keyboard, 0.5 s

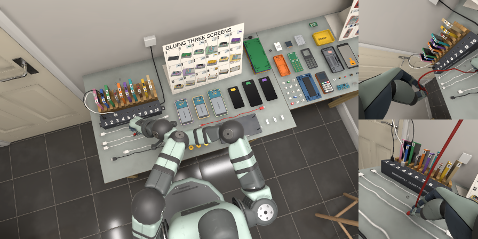R -123 1208 254, -47 87 -14, -32 -2 95, 0, tips 12 35 105, 13 46 106, 5 37 58, -8 35 51. L -150 941 204, -30 91 -29, 70 0 -72, 0, tips 12 -32 104, 14 -47 105, 6 -38 52, -8 -36 47. Base. Camera 1253, 2 96 26, 100 -2 0

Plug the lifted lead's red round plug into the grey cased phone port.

R> a2 r4 s12 i7 e2 l7
